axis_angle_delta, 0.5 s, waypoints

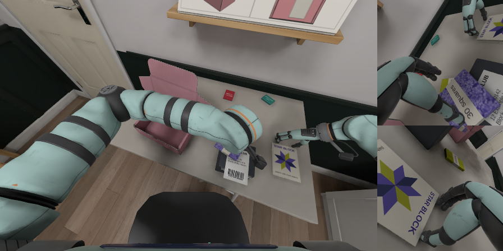R 389 -417 773, 0 0 -100, 37 93 0, 50, tips 13 8 104, 18 70 105, 4 70 105. L 360 -159 894, 0 0 -100, -77 64 0, 74, tips 13 3 105, 18 -85 106, 3 -83 106. Base. Head 0 47. Camera 180 -3 1276, 51 0 -86, 0 -100 0

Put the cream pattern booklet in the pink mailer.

right position: -4.6 1.4 -0.1; rotation: -0.11 0.28 -0.95 1.0; gripper: 5.0; thumb: 0.0 0.0 0.1; index: 0.0 0.0 0.0; middle: 0.0 0.0 0.0
left position: 0.0 0.0 0.0; gripper: 6.2; thumb: 0.0 -0.5 -0.1; index: 0.0 0.8 0.0; middle: 0.0 0.8 -0.1
base: 0.0 0.0 0.1
head: 0.1 0.0
